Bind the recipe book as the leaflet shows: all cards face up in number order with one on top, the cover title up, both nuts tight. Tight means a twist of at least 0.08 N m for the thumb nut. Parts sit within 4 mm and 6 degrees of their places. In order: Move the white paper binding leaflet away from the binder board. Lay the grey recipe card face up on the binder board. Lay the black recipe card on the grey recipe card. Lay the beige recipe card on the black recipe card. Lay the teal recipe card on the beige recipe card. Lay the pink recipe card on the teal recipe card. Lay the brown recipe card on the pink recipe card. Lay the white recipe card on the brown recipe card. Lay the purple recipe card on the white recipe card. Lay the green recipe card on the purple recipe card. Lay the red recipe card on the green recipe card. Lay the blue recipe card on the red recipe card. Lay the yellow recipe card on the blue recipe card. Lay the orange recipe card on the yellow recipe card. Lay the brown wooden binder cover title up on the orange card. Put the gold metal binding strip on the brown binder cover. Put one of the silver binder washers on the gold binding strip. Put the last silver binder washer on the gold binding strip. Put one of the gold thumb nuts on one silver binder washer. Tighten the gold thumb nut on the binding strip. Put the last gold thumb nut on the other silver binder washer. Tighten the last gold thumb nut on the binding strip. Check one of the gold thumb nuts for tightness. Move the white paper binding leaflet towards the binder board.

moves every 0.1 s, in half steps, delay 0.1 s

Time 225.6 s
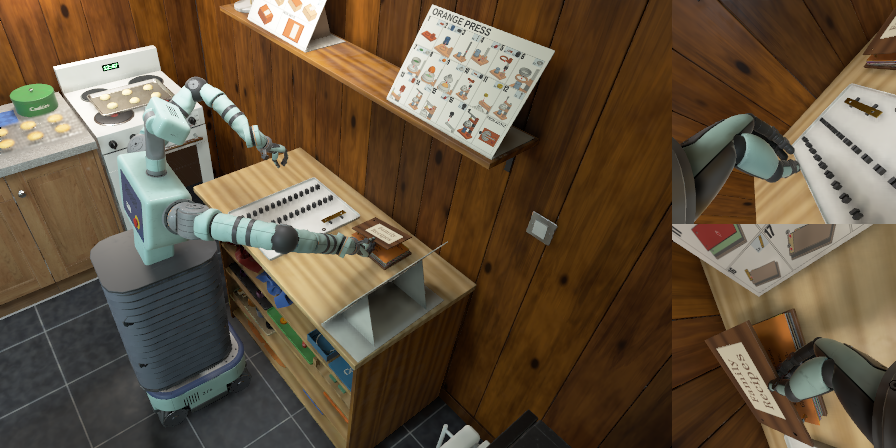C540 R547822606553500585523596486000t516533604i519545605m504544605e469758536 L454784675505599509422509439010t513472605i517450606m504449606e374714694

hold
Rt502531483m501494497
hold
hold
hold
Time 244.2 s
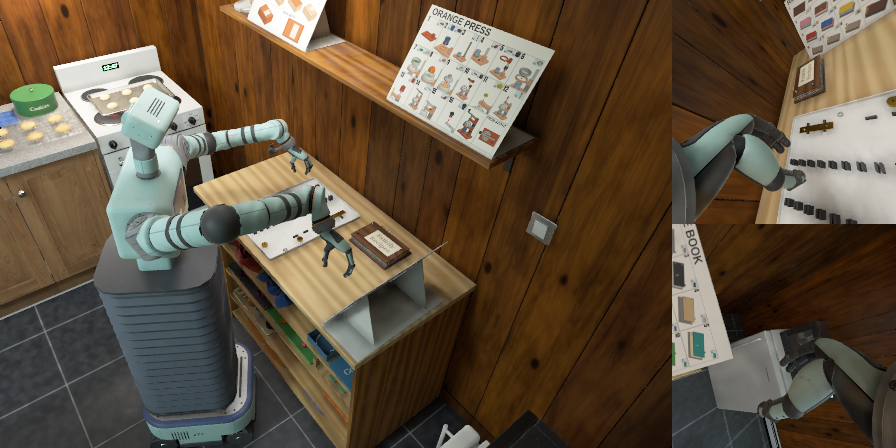C540 R511745493487595473588499453055t513506605i518573605m504574606e444683464 L474794679501600501402501519036t512485605i517436606m504436606e380764678

L453496527500494500500 B508494485
L451496530500494502500 B509493484
L448498535500494502500 B509492483
L442498538500492500500 B510492481
L439496539500492500500 B511492480
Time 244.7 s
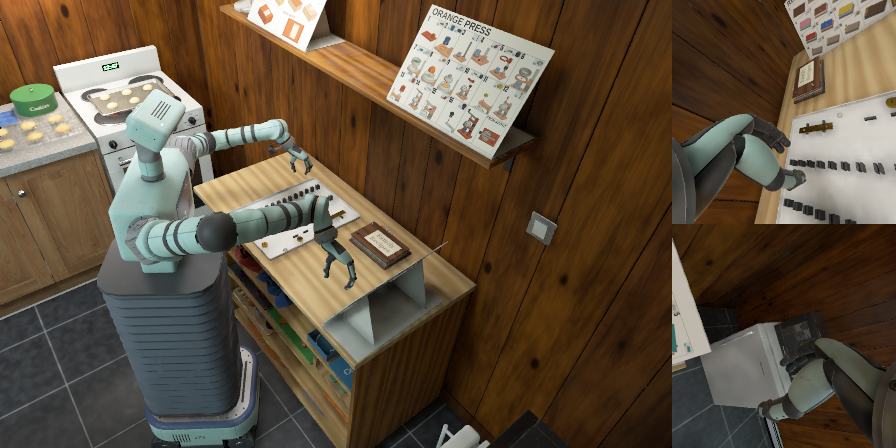C540 R512745482486595474586499449055t513506605i518573605m504574606e443683456 L474794679501600500402501519036t512485605i517436606m504436606e379762676

L437496540500492500500 B511492479
L434496543500492502500e445500496 B511491478
L431496545500490502500e445500495 B512490478
L430498544502490502500 B512490477
L428498544502490502500 B512490477
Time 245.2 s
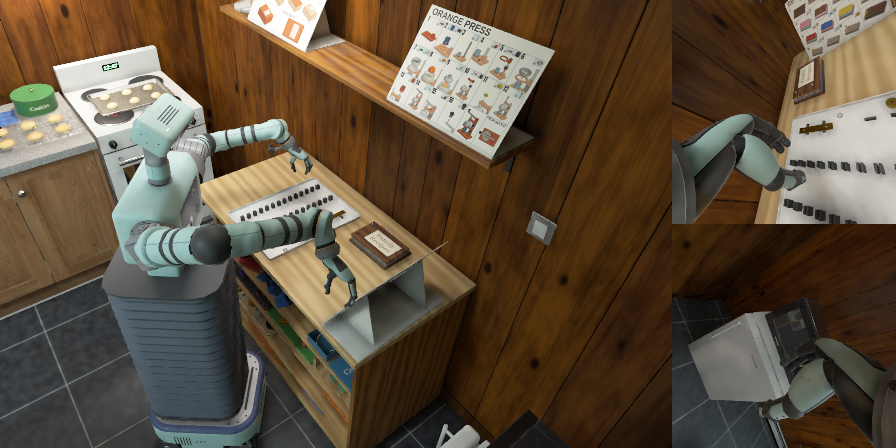C540 R512745466483595475581499441055t513506605i518573605m504574606e442683447 L473794679501600500402501519036t512485605i517436606m504436606e380761671

L427496546500490500500 B513490477
L428496549500492500500 B513490476
L429498548500492502500 B512490476
L427498548500490502500 B512490476
L427498546500490500500 B513490477
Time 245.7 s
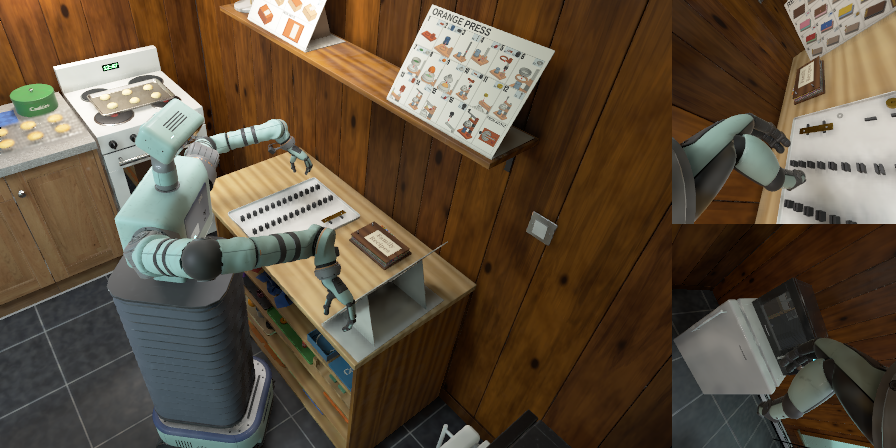C540 R512745448481595477575499434055t513506605i518573605m504574606e439683436 L474794679501600500402501519036t512485605i517436606m504436606e382760663

L431496544500490500500 B512491477
L434496545501490502500e461500487 B512491478
L434498544501492502500 B512491479
L436498541501492502500 B511491479
L439498538501492502500 B510492480
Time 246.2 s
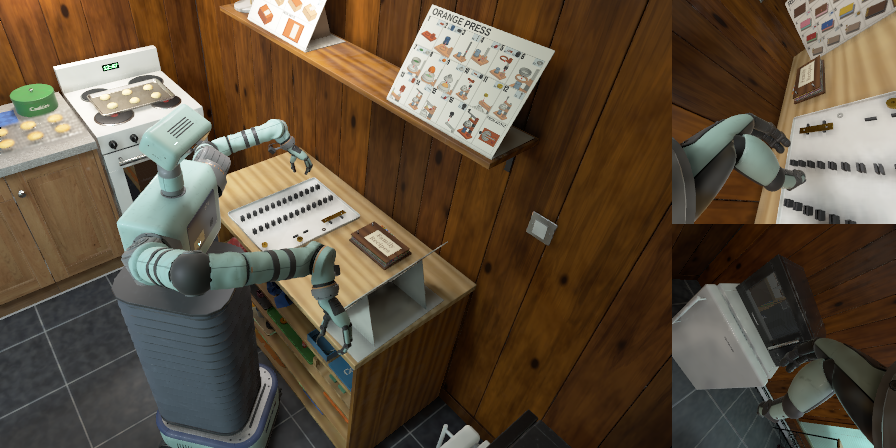C540 R509745431479595479569499428055t513506605i518573605m504574606e437683425 L474794679501600500402501519036t512485605i517436606m504436606e386760654

L441496537500492500500 B510492481
L445496536502494499500 B509493483
L451498533500494500500 B508493484
L456498529500494500500 B508494485
L459496526501494502500 B507495487
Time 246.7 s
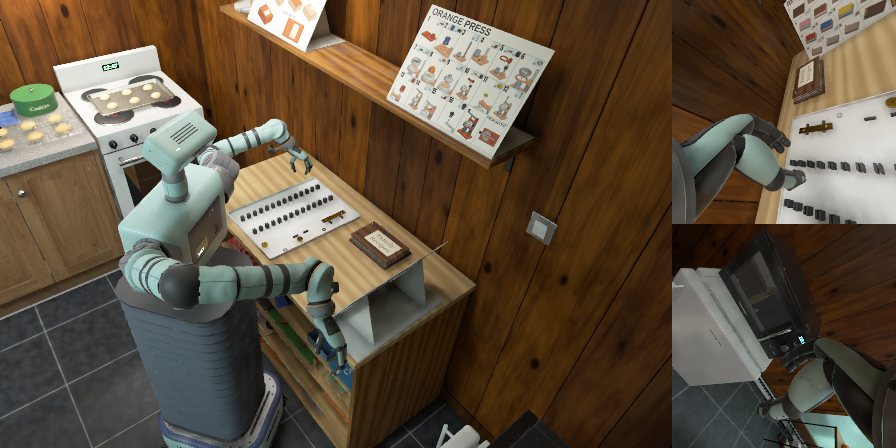C540 R506745419478596480564499424055t513506605i518573605m504574606e433683417 L474794678501600500402501519036t512485605i517436606m504436606e390759647

L464496523 B506495489
L469498519500496500500 B505496490
L475496516 B505497492
L479496512500498500500 B504497494
L486498507500498500500 B502498495
